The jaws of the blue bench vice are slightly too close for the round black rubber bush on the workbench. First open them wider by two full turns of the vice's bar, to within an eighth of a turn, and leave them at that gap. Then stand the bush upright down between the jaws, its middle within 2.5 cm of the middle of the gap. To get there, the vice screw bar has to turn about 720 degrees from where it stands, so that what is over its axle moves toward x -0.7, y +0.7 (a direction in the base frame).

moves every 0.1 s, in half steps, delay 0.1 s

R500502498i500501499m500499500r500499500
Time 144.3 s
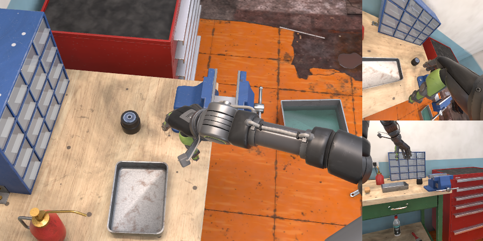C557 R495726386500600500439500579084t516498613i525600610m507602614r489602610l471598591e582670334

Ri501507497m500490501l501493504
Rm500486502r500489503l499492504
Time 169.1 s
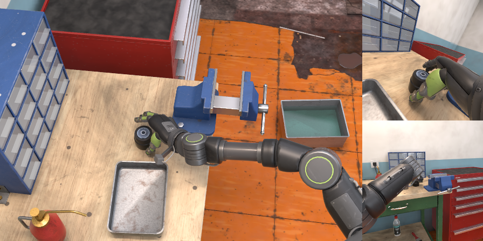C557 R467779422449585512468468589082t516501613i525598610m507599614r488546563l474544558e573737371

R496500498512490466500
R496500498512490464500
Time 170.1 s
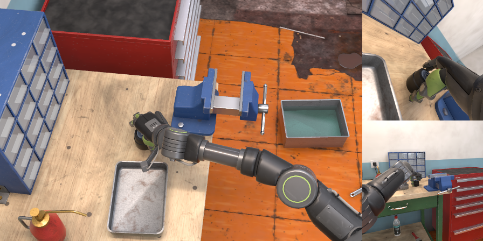C557 R466780422485596522446474580082t516501613i525598610m507599614r488546563l474544558e561742363

Rt500511500i500491502m500488500
Rt500511500i500491502m500488500
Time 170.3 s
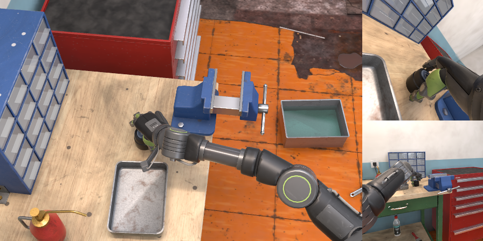C557 R466780422485596522446474580072t516505614i525594611m507593614r488546563l474544558e561742363

Rt500510500i500493502m500488500
Rt500497500i500494501m500490500
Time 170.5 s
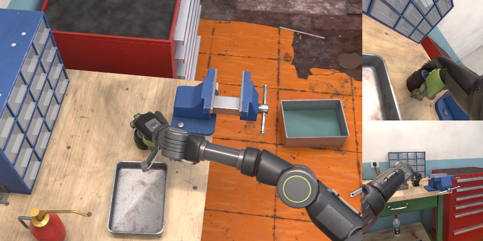C557 R466780422485596522446474580062t516510614i525589613m507586614r488546563l474544558e561742363

Ri500499500m500495500
Rt500499500i500503500m499500500
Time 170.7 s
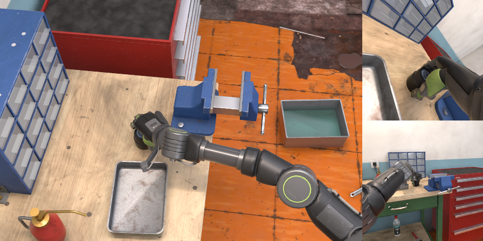C557 R466780422485596522446474580061t516507614i525587613m507581614r488546563l474544558e561742363

Rt501515499i500498500m500495499r500500499l500500499
Rt502530496i500490501m499488498r500500498l500500498
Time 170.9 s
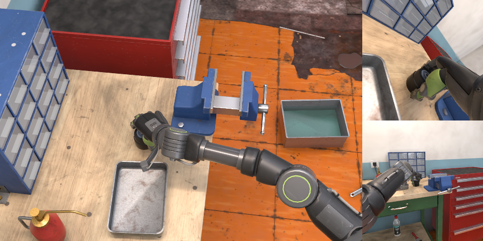C557 R466780422485596522446474580060t516509614i525589613m507581614r488546563l474544558e561742363

Rt503537491i499485501m500483496
Rt503535492r500500498l501500498
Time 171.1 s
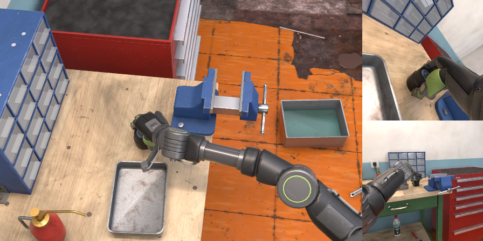C557 R466780422485596522446474580055t516512613i526586613m506580614r488546562l474544557e561742363

Rt503537490i499485500m500481495r500500498l501500498
Rr500500498
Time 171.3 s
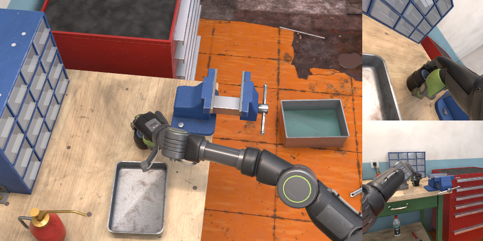C557 R466780422485597521446474580054t516512614i526585613m507580614r488546561l475544555e561742363

Rr500500498l500500498
Rt504538490r500500498l500500498
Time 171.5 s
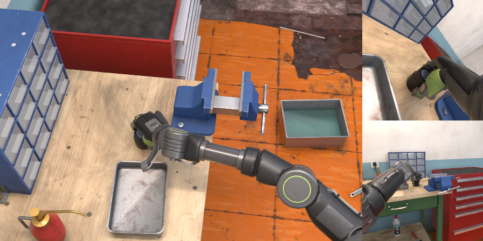C557 R466780422485597521446474580054t516512614i526583613m507579614r488546560l475544554e561742363

hold
Ri498488501r500500498l500500498
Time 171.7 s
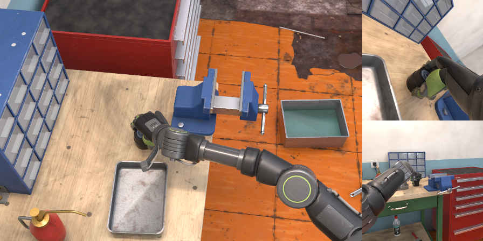C557 R466780422485597521446474580054t516512614i526583613m507579614r488546558l475544553e561742363

hold
hold
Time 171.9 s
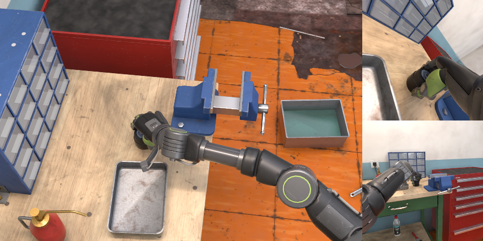C557 R466780422485597521446474580055t516512614i526586613m507579614r488546557l475544552e561742363

R519482506502504500500i498484501r500501498l500501499
R536460516502510500500
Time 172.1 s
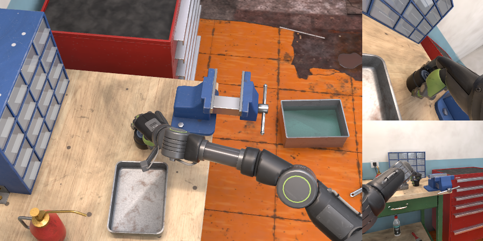C557 R467780423486597522446474580055t516511614i526586613m507579614r488547557l475544552e562741364

R553434526502516500500t504537490i498486500m499484496
R563422525500520500500t504536492i499488501m499486497r500501499
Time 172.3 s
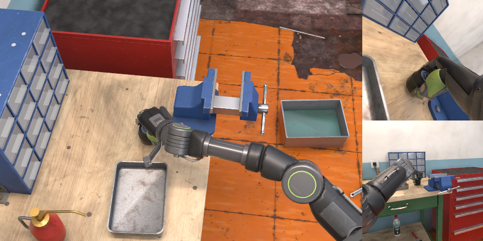C557 R473773426487596523451473583055t515510614i526585613m506577614r488547556l475545551e566737365

R565418525500522500500t504534492i499490500m500488497l500501500
R565418523500522500500t504533493i499492500m500489497
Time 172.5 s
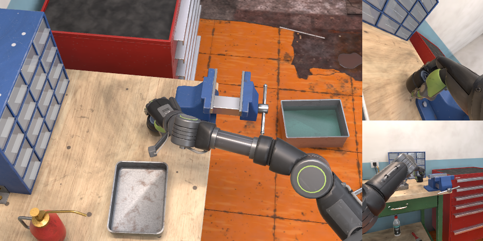C557 R480765429488596524458473587055t515510613i526584614m506577614r488548555l475545551e570732366

R567420520498520498500t504531494
R569422520498520498500t504535492i499491501m500486497
